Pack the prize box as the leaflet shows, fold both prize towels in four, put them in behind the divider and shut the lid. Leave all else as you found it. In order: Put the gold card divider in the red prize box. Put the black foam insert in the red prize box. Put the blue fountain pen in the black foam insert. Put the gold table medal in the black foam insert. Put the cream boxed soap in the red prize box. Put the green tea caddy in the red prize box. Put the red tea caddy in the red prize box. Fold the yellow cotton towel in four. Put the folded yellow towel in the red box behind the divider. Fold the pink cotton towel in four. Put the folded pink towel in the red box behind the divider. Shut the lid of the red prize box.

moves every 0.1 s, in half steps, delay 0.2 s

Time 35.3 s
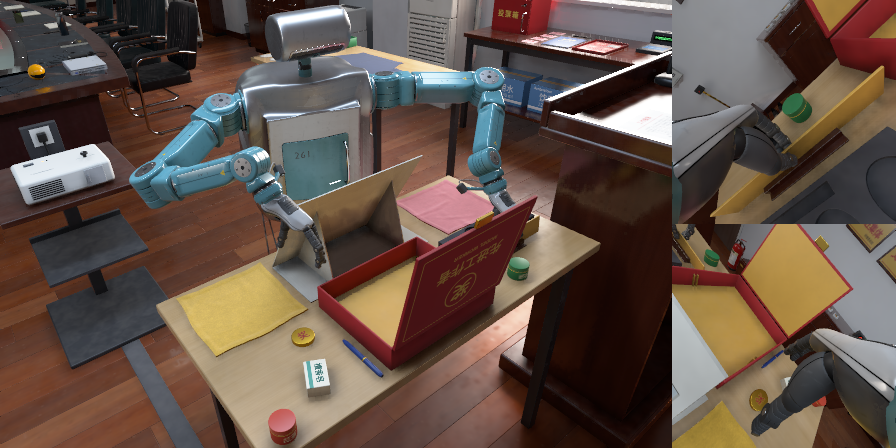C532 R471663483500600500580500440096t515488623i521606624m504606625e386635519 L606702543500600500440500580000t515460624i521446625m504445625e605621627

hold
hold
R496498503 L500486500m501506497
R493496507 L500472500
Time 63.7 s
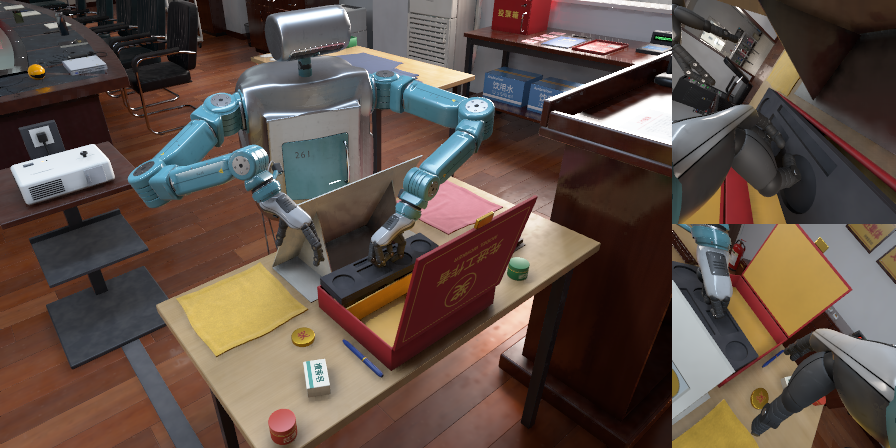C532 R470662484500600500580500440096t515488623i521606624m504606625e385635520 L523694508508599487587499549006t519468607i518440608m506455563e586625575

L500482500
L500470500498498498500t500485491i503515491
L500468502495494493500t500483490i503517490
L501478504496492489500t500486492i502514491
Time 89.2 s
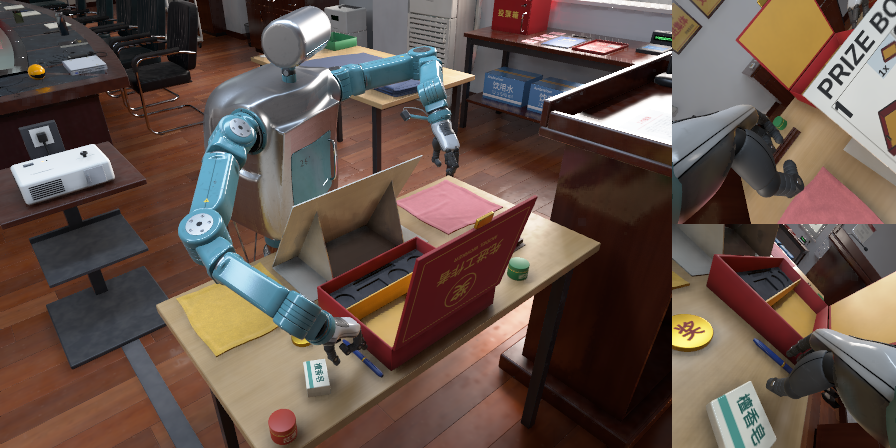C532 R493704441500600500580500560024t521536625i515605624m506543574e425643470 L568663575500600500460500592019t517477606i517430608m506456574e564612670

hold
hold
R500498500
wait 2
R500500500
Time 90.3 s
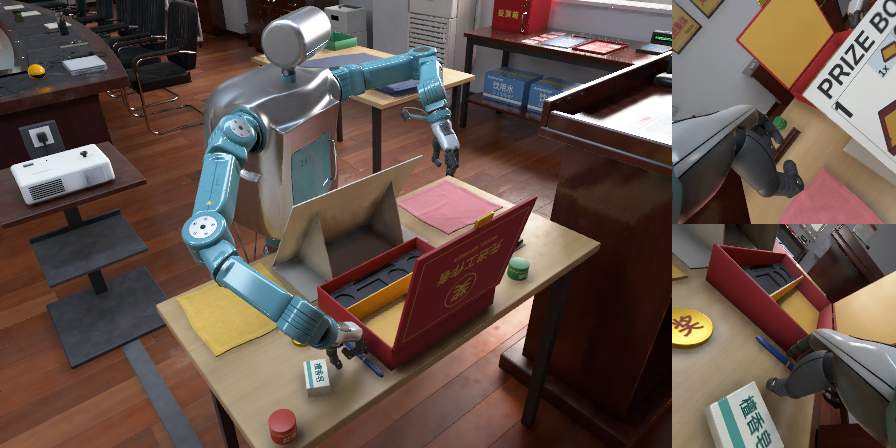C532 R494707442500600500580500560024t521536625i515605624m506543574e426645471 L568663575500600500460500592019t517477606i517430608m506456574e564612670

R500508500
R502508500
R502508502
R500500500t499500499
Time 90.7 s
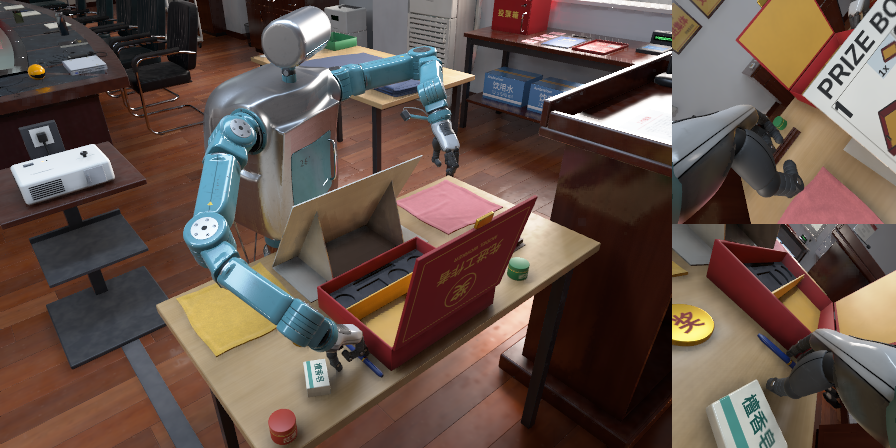C532 R494709442500600500580500560024t521535625i515606624m506543574e427645471 L568663575500600500460500592019t517477606i517430608m506456574e564612670

Rt498501498
R500500500t497500498
Rt500501500
Rt501500501
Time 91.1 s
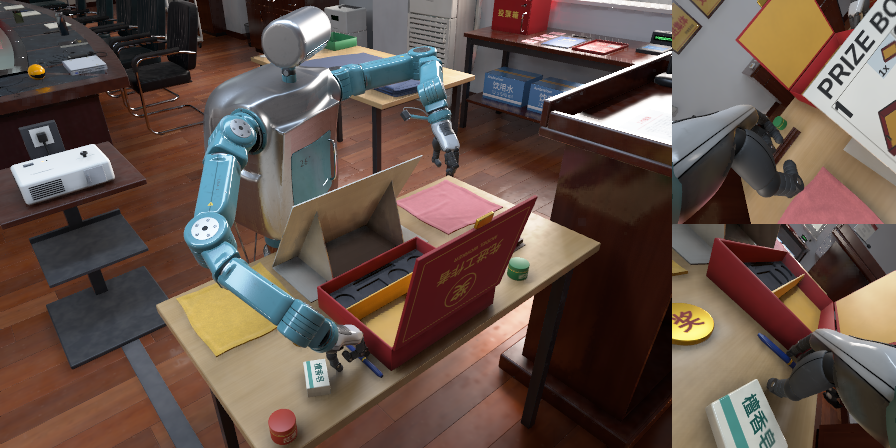C532 R494709442500600500580500560024t519536623i515606624m506543574e427645471 L568663575500600500460500592019t517477606i517430608m506456574e564612670

Rt502500501
Ri504498501
Ri507494502
Ri506481504
Ri503480503
Ri500480502
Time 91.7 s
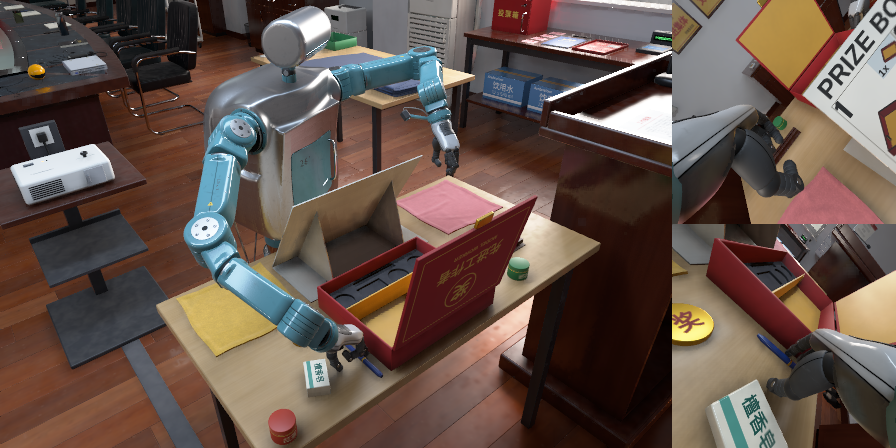C532 R494709442500600500580500560021t521536625i520601625m506543574e427645471 L568663575500600500460500592019t517477606i517430608m506456574e564612670

Ri499484500
Ri499481498
Ri499481497
Ri500483496
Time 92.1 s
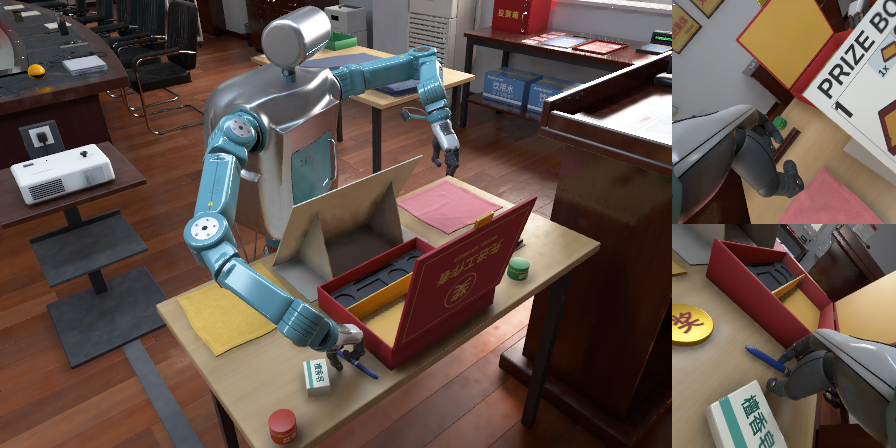C532 R494709442500600500580500560009t521536625i521577628m506543574e427645471 L568663575500600500460500592019t517477606i517430608m506456574e564612670

Ri500495497
Ri500505500
Rt498501500i500512501
Rt499501500i501511501
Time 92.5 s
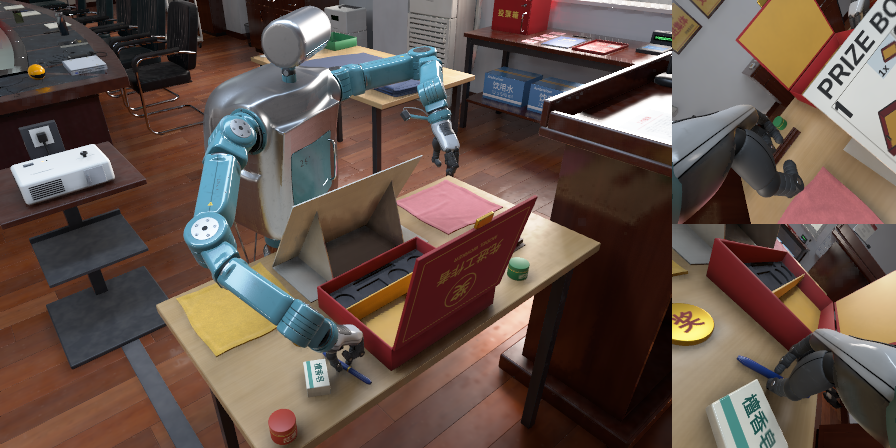C532 R494709442500600500580500560002t521535625i521561624m506543574e427645471 L568663575500600500460500592019t517477606i517430608m506456574e564612670

Rt500501500i500504501
Rt501500500i500499500
Ri500497500
hold
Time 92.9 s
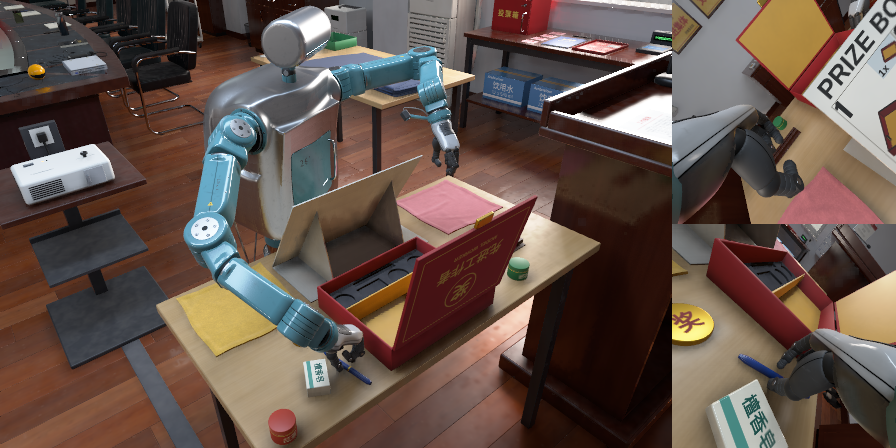C532 R494709442500600500580500560006t520536625i521571625m506543574e427645471 L568663575500600500460500592019t517477606i517430608m506456574e564612670

Rt498483500i495514496
R500494500t496478494i494511485
R500490500t496483486i496505483
R500488500t497492483i499497488
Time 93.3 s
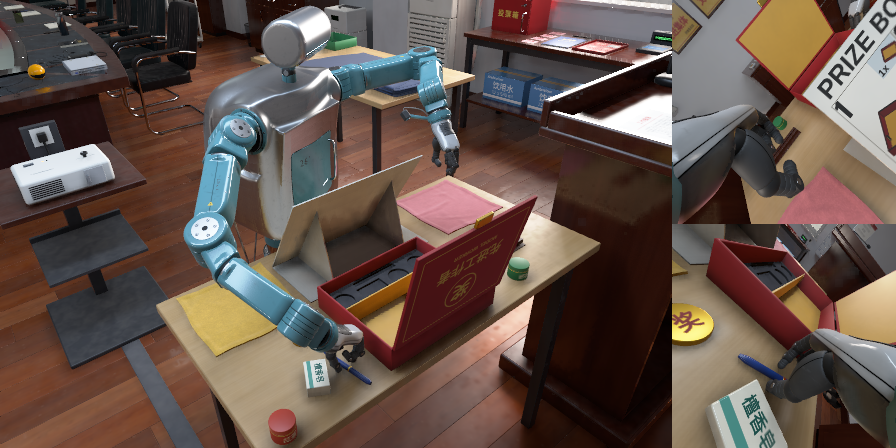C532 R494709442500600500580500560022t519524624i517578620m506543574e427645471 L568663575500600500460500592019t517477606i517430608m506456574e564612670

R502492498500498500500t499499488i501492496
R509498492500492500500t500506494
R516502487500488500500t501508498i501495500
R520504484498486500500t500504499i500496500
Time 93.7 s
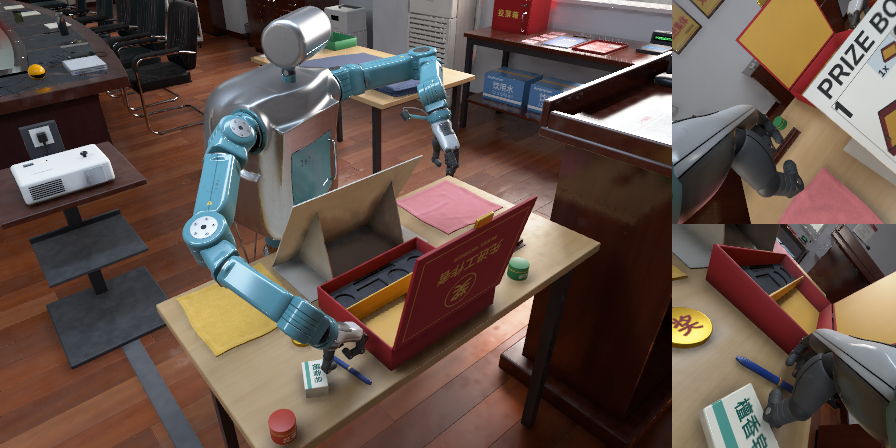C532 R495707441500600500579500562023t516519608i517571608m506543574e428645471 L568662575500600500460500592019t517477606i517430608m506456574e564612670

R519502482498486500500
R519502482500486500500
R518502487500486502500t500503500
hold
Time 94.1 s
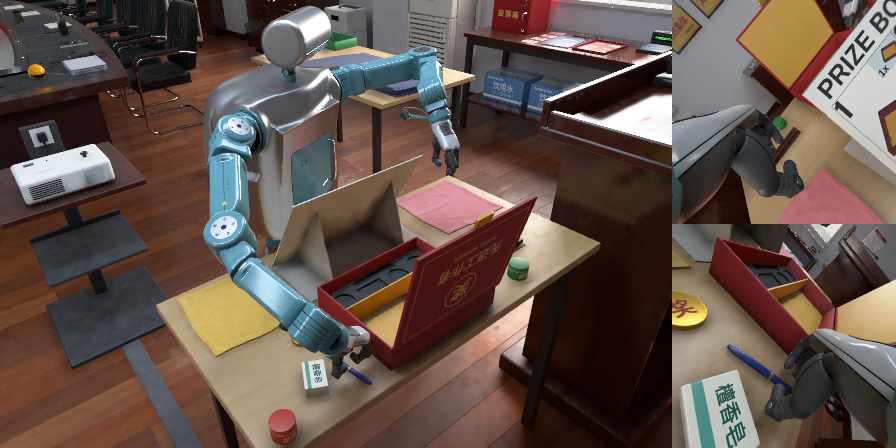C532 R499708438500600500572500569017t517523607i517567608m506543574e441645472 L568662575500600501460500592019t517477606i517430608m506456574e564612670

R504500497t500501499i500497499m500500499
Rt500498500i500501500m500501500
Rt501500500i500501500
Rm500500501
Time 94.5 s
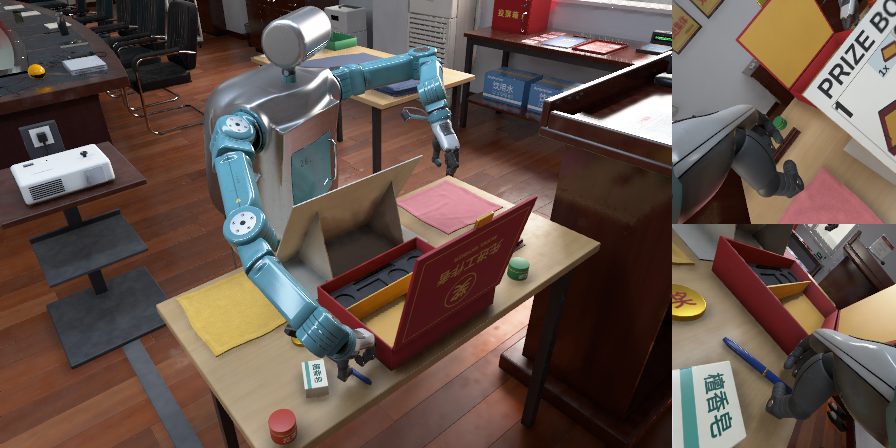C532 R500708437500600500570500572015t516525606i517566608m506543574e448643473 L568662575500600500460500592019t517477606i517430608m506456574e564612670

hold
Rt500501500
R500504500500500498500
R500508500497498496500
R502510500495498495500
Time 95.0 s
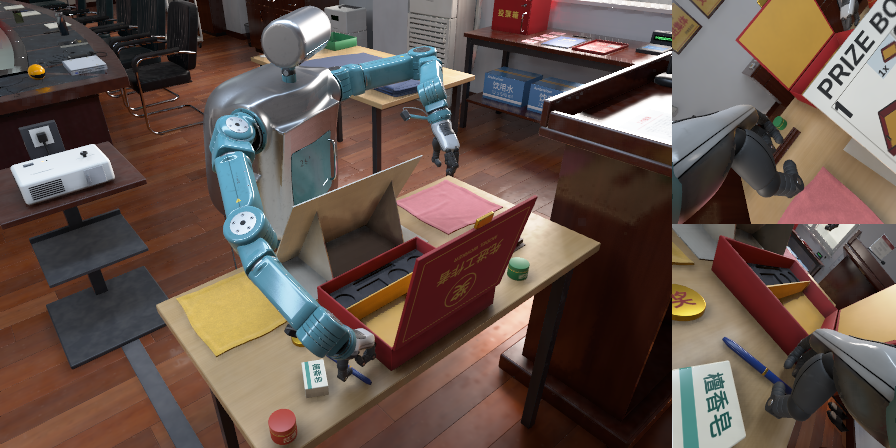C532 R500708437500600500570500572014t517526606i517568608m506543575e448644473 L568663575500600500460500592019t517477606i517430608m506456574e564612670

R502510500495500495500
R500512500497500494500
R500512500497500494500
R500514500497500496500
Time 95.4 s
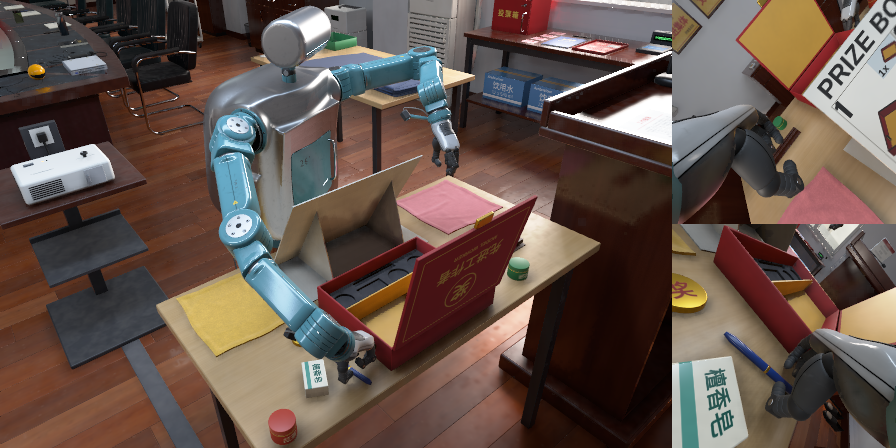C532 R501710437504600497569500572014t517526606i517568608m506543575e445645473 L568663575500600500460500592019t517477606i517430608m506456574e564612670

R500512500
R500512500
R500512500
R500512500
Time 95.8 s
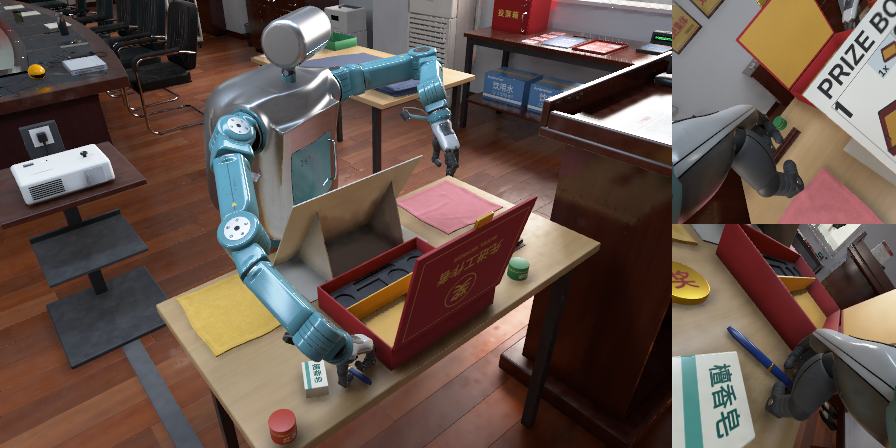C532 R501713437505600496569500572014t517526606i517568608m506543575e444647473 L568663575500600500460500592019t517477606i517430608m506456574e564612670

R500512500
R500500500
hold
hold
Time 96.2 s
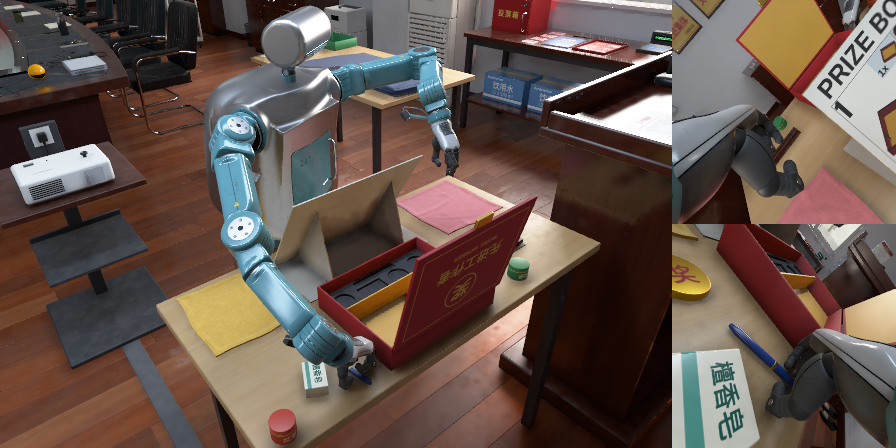C532 R501714437505600496569500572014t517526606i517567607m506543575e445647474 L568663575500600500460500592019t517477606i517430608m506456574e564612670

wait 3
Rt500503500i500497500
Rt500505500i500495500
hold
Ri500495500
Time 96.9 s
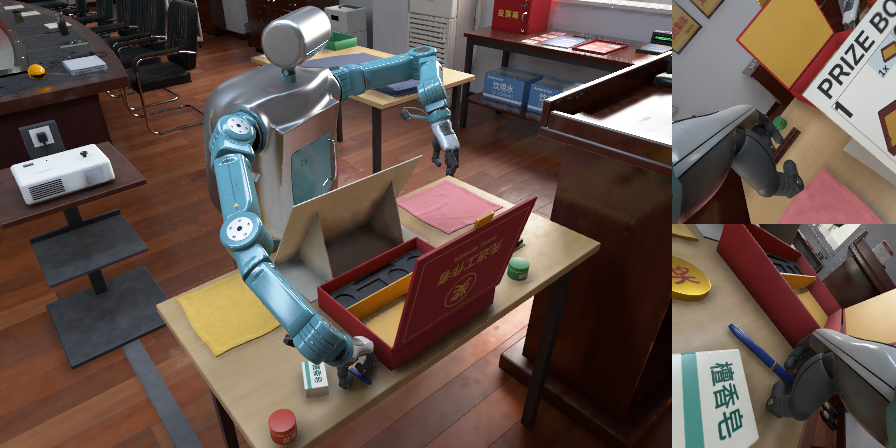C532 R501714437505600496569500572012t517528606i517566608m506543575e445647473 L568663575500600500460500592019t517477606i517430608m506456574e564612670

Ri500495500
Rt500502500i500495500
Rt500502500i500495500
Rt500503500i500495500
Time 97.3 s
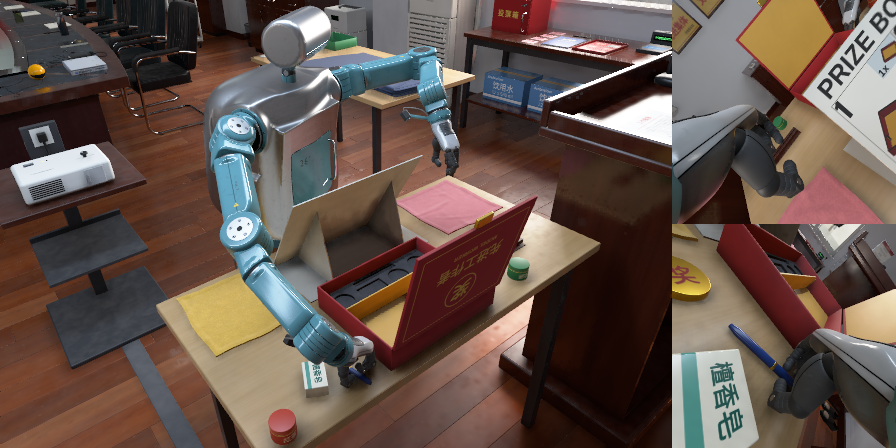C532 R501714437505600496569500572005t517532606i518560608m506543574e445647473 L568663575500600500460500592019t517477606i517430608m506456574e564612670

Rt500503500i500495500
Rt500500499i500499499m500500499
R500502498t501502498i501498498m500500497
Rt501503497i501497497
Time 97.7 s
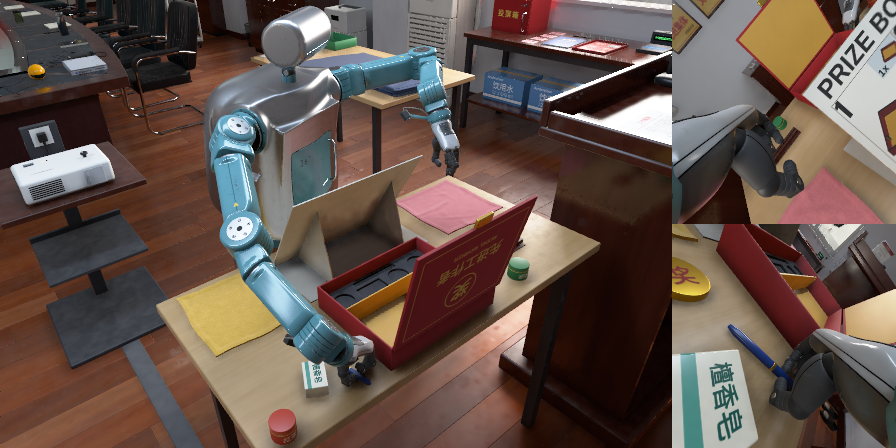C532 R501714437505600496569500572002t517533607i518557608m506543574e445647473 L568663575500600500460500592019t517477606i517430608m506456574e564612670

R500502500t501505498i501496498m500500497
Rm500500497
R500502500t500503499i500496499m500500497
Rm500500497
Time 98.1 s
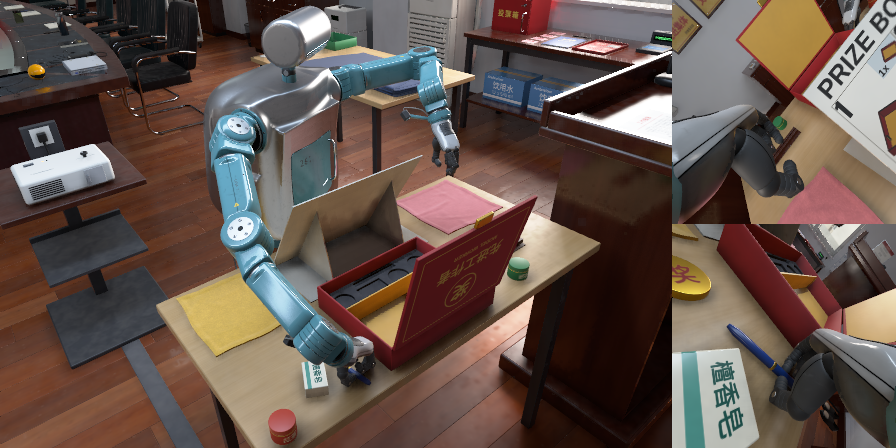C532 R501714437505600496569500572001t518534606i519556607m506543570e446647474 L568663575500600500460500592019t517477606i517430608m506456574e564612670

Rm500500497
hold
R500504500m500500497
hold
hold
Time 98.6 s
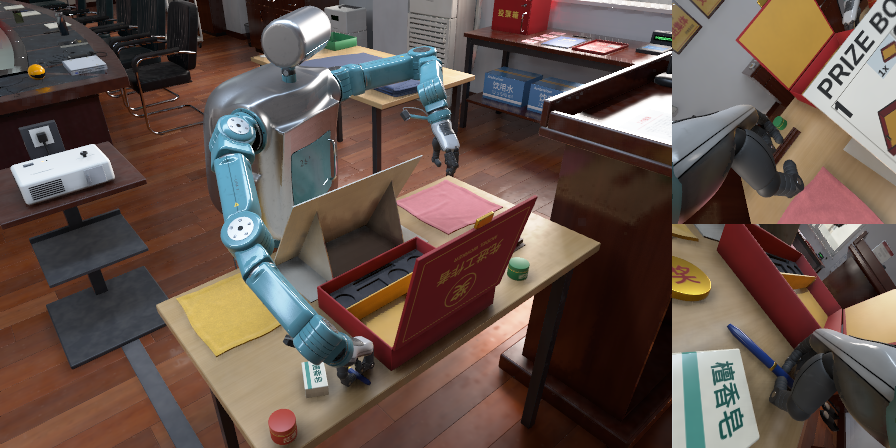C532 R501714437505600496569500572001t518534606i519556607m506544565e446647474 L568663575500600500460500592019t517477606i517430608m506456574e564612670

R500488500498500500500m500501498
R500470500498502500500
R500450498496510501500
R500436500494516501500
R501430508494524501500
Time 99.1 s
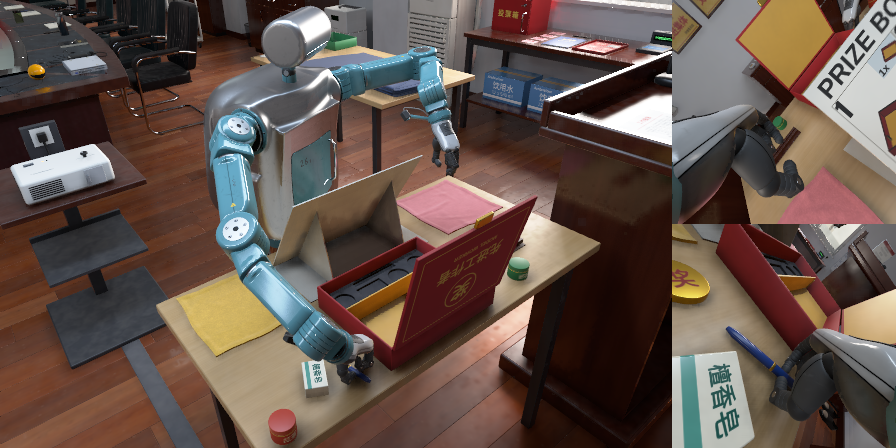C532 R501710437505600494570501571001t518534606i519556608m506544563e439646472 L568663575500600500460500592019t517477606i517430608m506456574e564612670

R503432520492530503500
R506446534491534506500
R508462545493534507500
R507478554493536507500
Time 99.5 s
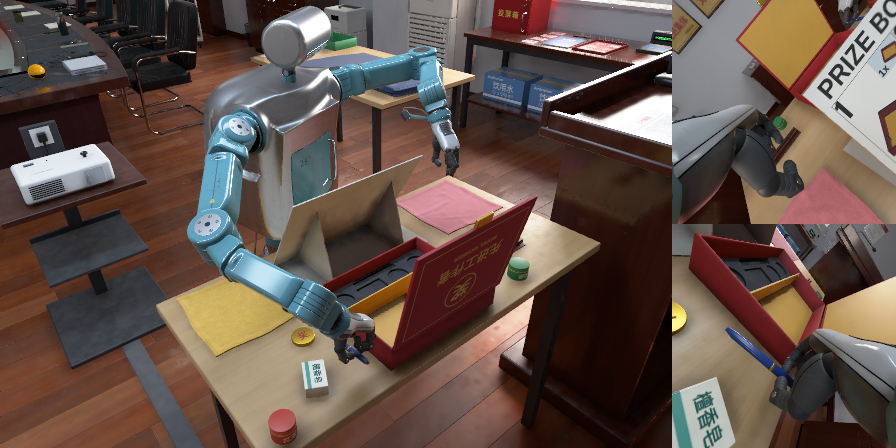C532 R501696439501599488582507557001t518534606i519556608m506545563e425640470 L568663575500600500460500592019t517477606i517430608m506456574e564612670

R506488556493536509500
R508492557493536509500
R510494557493536509500
R508496559494536511500
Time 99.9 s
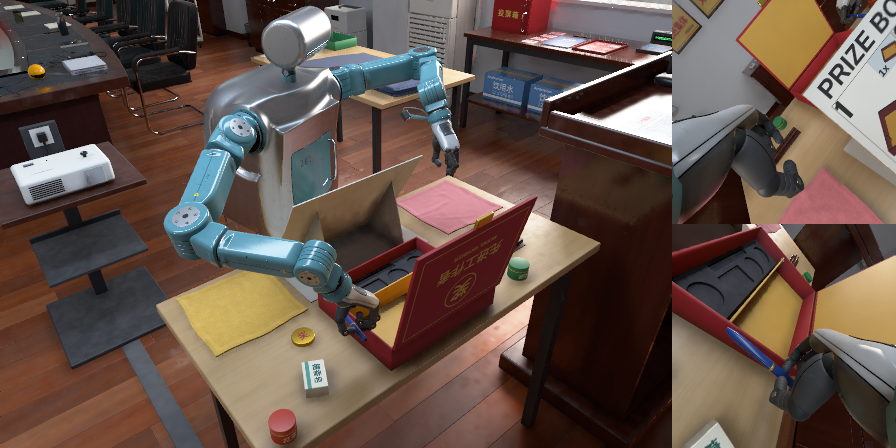C532 R502692450490598483593515533001t518534606i519556608m506545563e417637470 L568663575500600500460500592019t517477606i517430608m506456574e564612670

R506496558496536511500
R508496557494536511500e520502497
R508498557494536511500
R508496557494536511500
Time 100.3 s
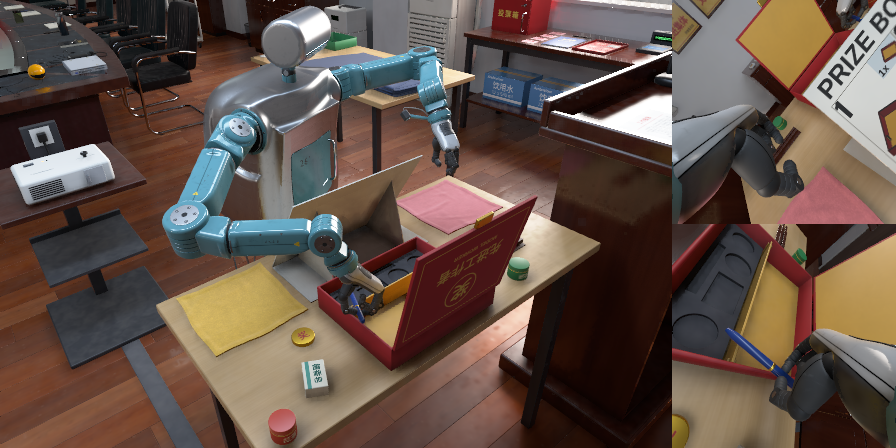C532 R503691462478596482597523507001t518534606i519556608m506545563e420637469 L568663575500600501460500592019t517477606i517430608m506456574e564612670

R508496557494536511500
R508496556492536512500
R508498556492536512500
R508496557494536511500
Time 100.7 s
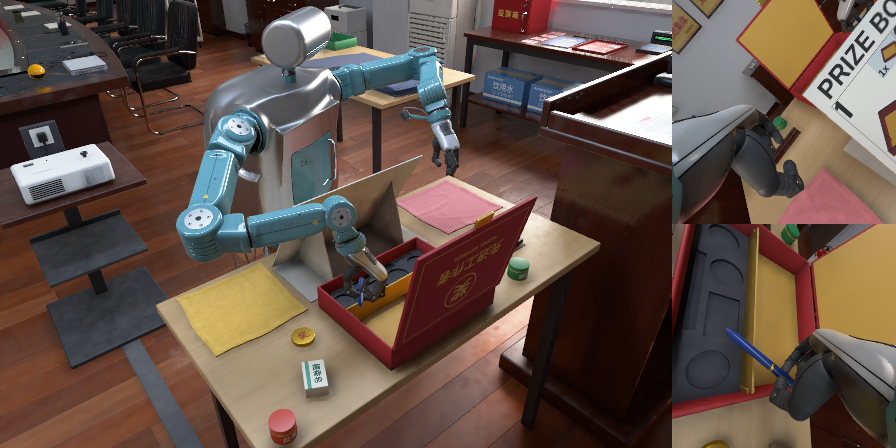C532 R504690474466593484593531481001t518534606i519556608m506545563e429641470 L568662575500600501460500592019t517477606i517430608m506456574e564612670

R508496557494536511500
R508496556492536512500e570514516
R508498556492536512500e571500514
R508498556492536512500e573486512
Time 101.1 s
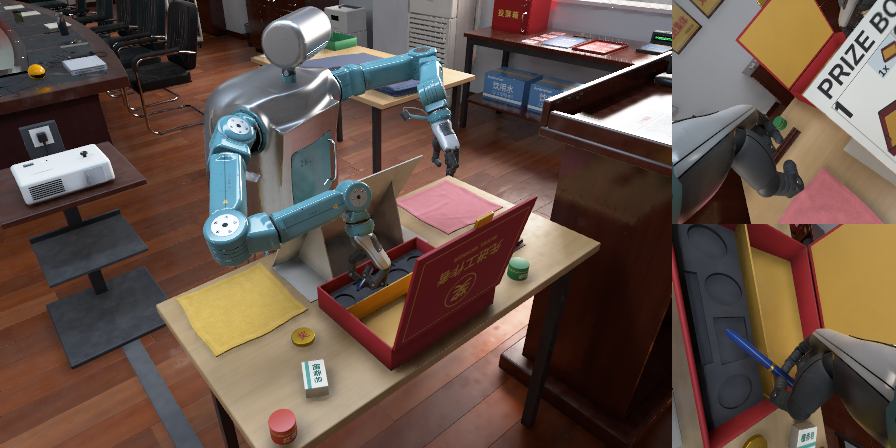C532 R505689486455589490582536456001t518534606i519556608m506545563e442645472 L568663575500600501460500592019t517477606i517430608m506456574e564612670

R508498556494536511500e573480514
R508496556494536511500e572468516
R507496554494534511500e572454516
R507498550494532511500e568452519
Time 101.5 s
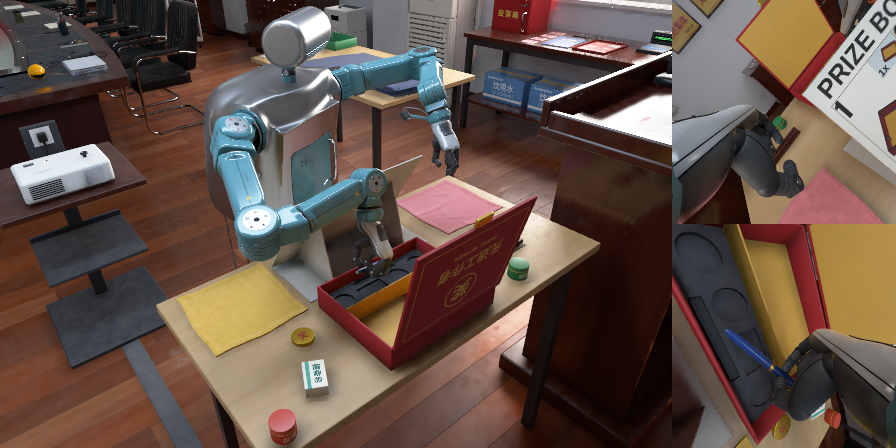C532 R506688498447585498564539434001t518534606i519556608m506545563e457641475 L568663575500600501460500592019t517477606i517430608m506456574e564612670

R506502546493530509500e558460520
R503512532495522507500e542474519
R501522518499514504500e524486512
R499518506e509494505
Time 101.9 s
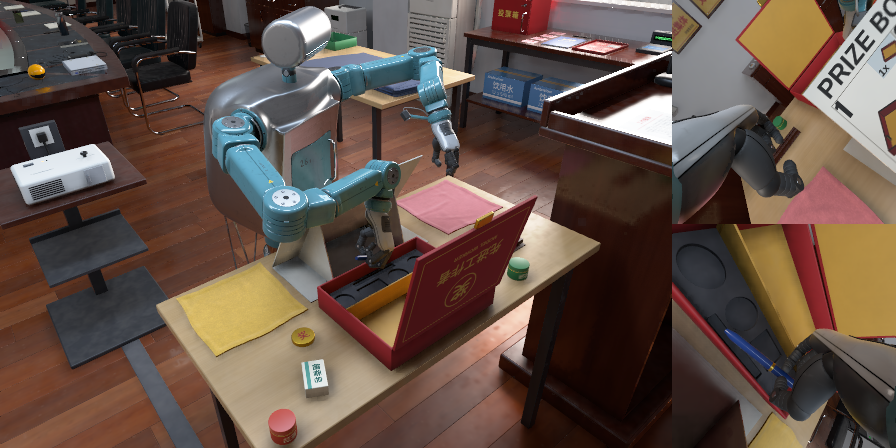C532 R507688508441581506545539420001t518534606i519556608m506545563e469633479 L568663575500600501460500592019t517477606i517430608m506456574e564612670

hold
hold
hold
hold
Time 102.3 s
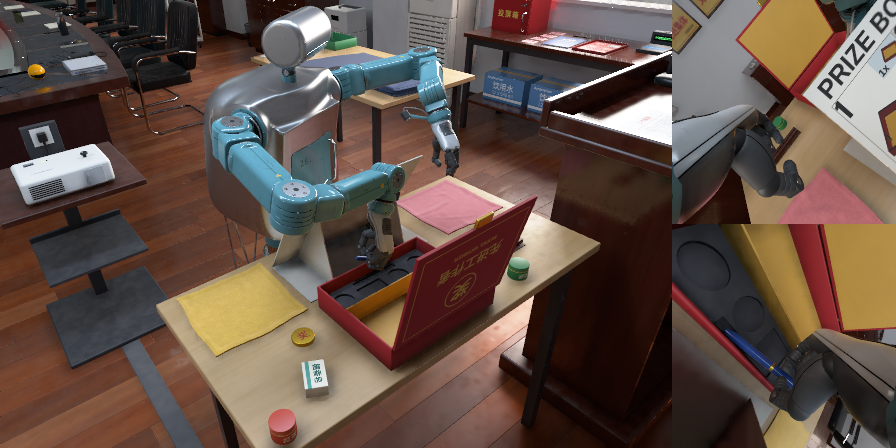C532 R507691510440580509541540418001t518534606i519556608m506545563e470632480 L568662575500600500460500592019t517477606i517430608m506456574e564612670

R502502500503502493500
R500502500506504487500e484490489
R500502500507504484500
R500502498508504486500e479486485
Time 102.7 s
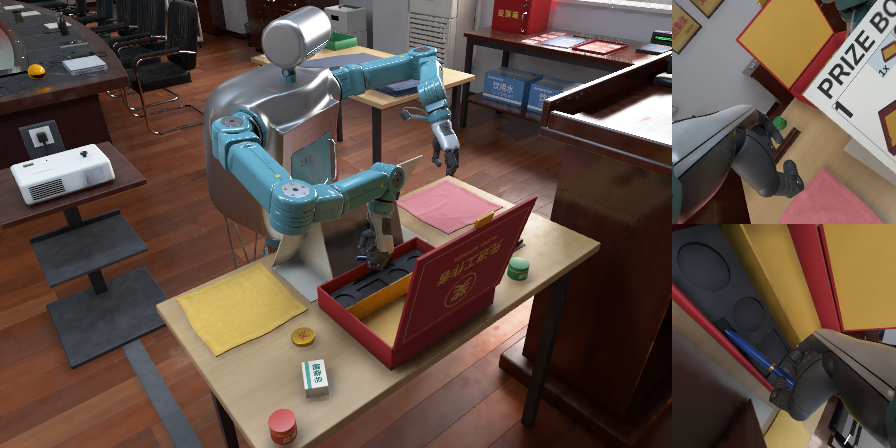C532 R507691510443581510542540418001t518534606i519556608m506545563e469631478 L568663575500600500460500592019t517477606i517430608m506456574e564612670

R500504498508504486500
R500506498508504486500
R500516500
R500526502i501495497
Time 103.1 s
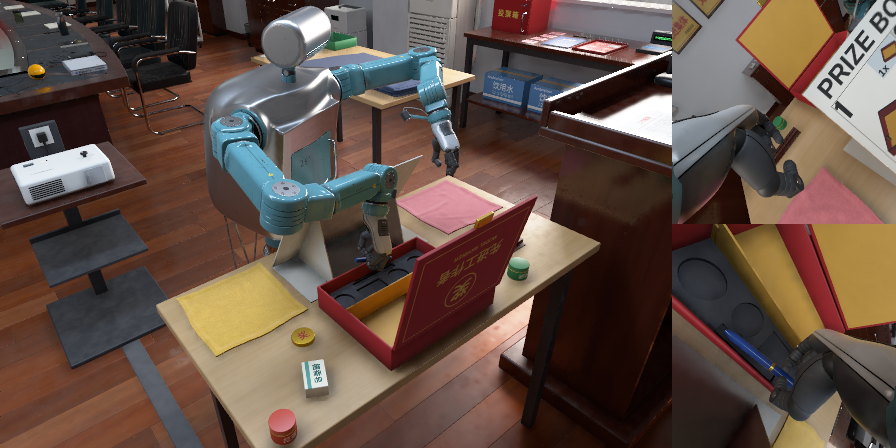C532 R508692510452586516543539419001t518534606i519556608m506545563e464630475 L568663575500600500460500592019t517477606i517430608m506456574e564612670

R500530502
R500526500
R500520500
R502514502
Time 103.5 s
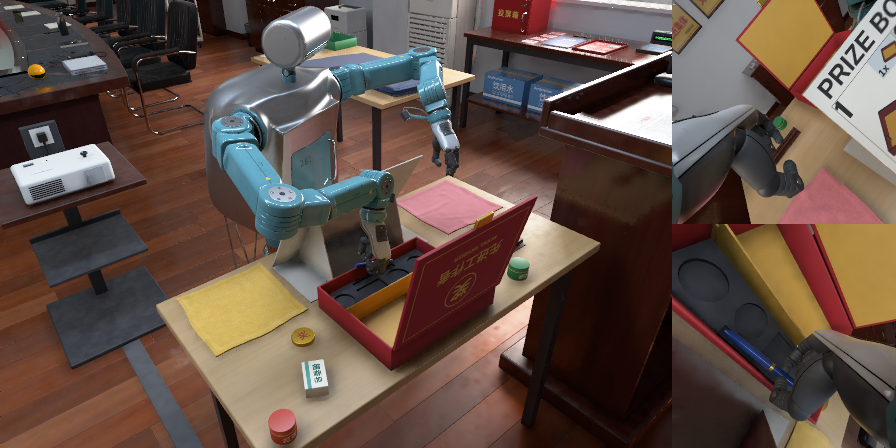C532 R508697510453587518544540419001t518534606i519556607m506545563e463633476 L568663575500600500460500592019t517477606i517430608m506456574e564612670

R505510503
R503506506
R503504506
R503504506
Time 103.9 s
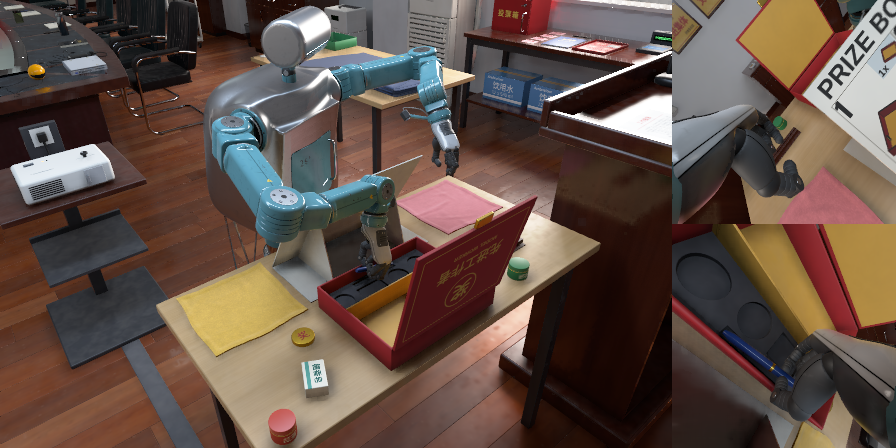C532 R508700510454587518544540419001t517535605i519556607m506545563e464634476 L568662575500600500460500592019t517477606i517430608m506456574e564612670

hold
hold
hold
R500500500
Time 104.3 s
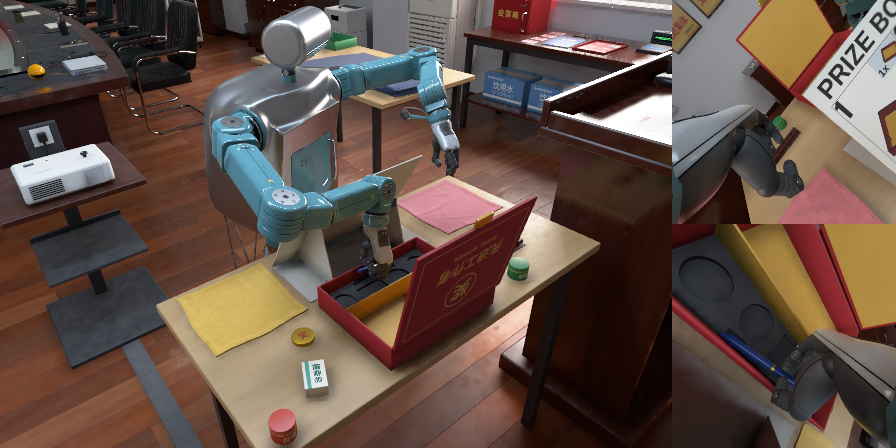C532 R509700511454587518544540419000t516535605i519556607m506545563e465634477 L568663575500600501460500592019t517477606i517430608m506456574e564612670

Rt502501500
hold
hold
R500500500500500500500
hold
